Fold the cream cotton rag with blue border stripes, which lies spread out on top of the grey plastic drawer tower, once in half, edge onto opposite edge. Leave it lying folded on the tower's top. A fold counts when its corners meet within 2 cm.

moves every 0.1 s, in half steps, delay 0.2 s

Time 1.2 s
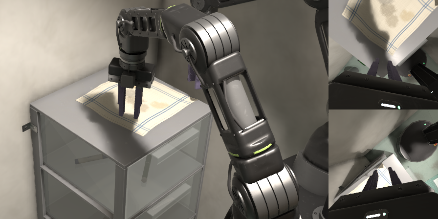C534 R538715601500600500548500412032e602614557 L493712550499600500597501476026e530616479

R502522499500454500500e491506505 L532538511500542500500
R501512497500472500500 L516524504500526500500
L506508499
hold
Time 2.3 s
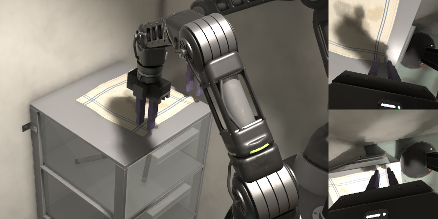C534 R538721601500600500580500440026e601615559 L503721554499600500580500440026e530618482

R502500499 L501502497
R500516500 L500518500
R500534500 L498534501
R500532500 L497532502
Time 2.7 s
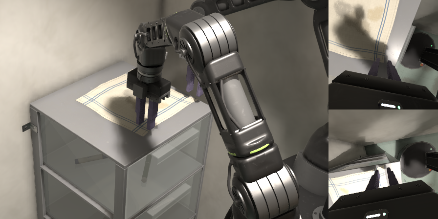C534 R538721601500600500580500440026e601615559 L503721554499600500580500440026e530618482

R501520497 L500520500
R501510497 L502512499
R501508497 L502508499
hold
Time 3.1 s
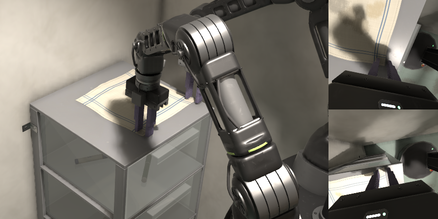C534 R538728601500600500580499440026e599617560 L502728554500600500580500440026e528620484

hold
R502502499500500500474 L501502497499500498474
R503500498 L502502496
hold
